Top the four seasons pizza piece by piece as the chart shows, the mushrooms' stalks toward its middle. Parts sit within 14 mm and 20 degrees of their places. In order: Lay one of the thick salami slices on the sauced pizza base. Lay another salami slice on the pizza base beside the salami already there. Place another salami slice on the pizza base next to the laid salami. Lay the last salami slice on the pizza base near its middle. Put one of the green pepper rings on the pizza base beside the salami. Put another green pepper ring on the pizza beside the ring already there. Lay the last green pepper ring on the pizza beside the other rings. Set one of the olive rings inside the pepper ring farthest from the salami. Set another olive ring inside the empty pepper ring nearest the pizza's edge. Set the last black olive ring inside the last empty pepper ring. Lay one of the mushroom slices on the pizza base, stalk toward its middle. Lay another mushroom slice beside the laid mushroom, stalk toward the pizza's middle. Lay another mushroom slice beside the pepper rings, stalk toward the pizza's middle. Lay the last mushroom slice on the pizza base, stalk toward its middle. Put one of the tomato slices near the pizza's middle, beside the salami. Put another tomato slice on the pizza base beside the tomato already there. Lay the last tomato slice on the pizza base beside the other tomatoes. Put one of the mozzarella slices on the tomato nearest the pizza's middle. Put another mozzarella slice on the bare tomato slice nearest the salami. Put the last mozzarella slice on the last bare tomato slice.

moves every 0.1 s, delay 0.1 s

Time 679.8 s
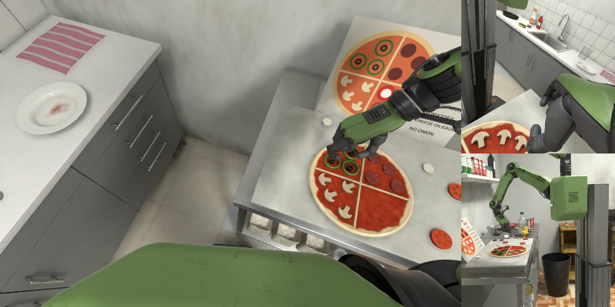C562 R567614309499598480400497494022t516521607i517573608m506544574r490540566e601509286

R500480499e500479501
R500485499e500482502
R500491499e500489501
hold
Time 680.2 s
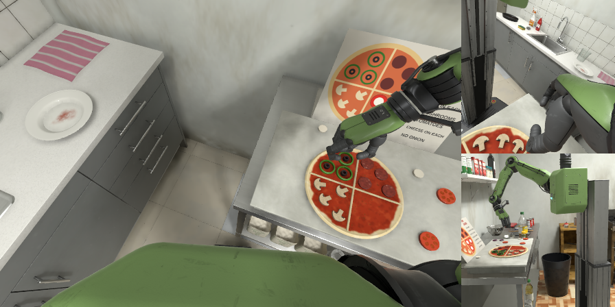C562 R567616309499598480400498494022t516521607i517573608m506544574r490540566e601509287

hold
hold
hold
hold
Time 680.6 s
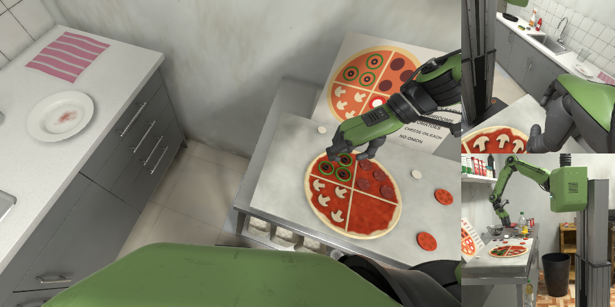C562 R567616309499598480400498494022t516521607i517573608m506544574r490540566e601509286

B500500495
B500500483
B500500467
B500500452
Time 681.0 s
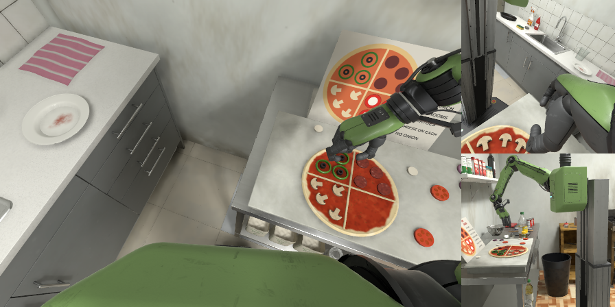C562 R567616309499598480400498494022t516521607i517573608m506544574r490540566e602509286

B500500440
B500500433
B500500432
R500500500 B500500435
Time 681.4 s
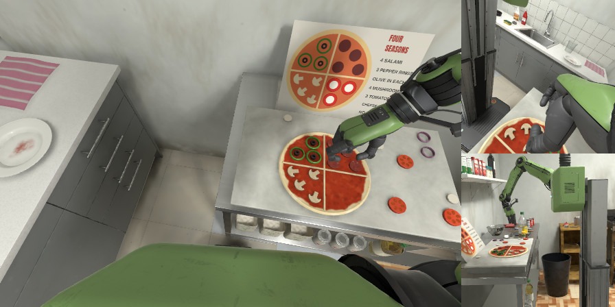C562 R567616309499598480400498494022t516521607i517573608m506544574r490540566e599509289

B500500443
B500500454
B500500468
B500500485
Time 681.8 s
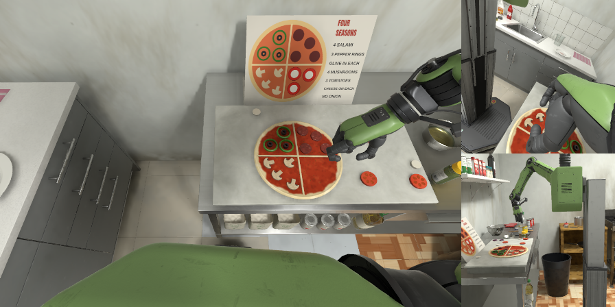C562 R567616309499598480400498494022t516521607i517573608m506544574r490540566e601510287

R498499501
R498499501
hold
hold
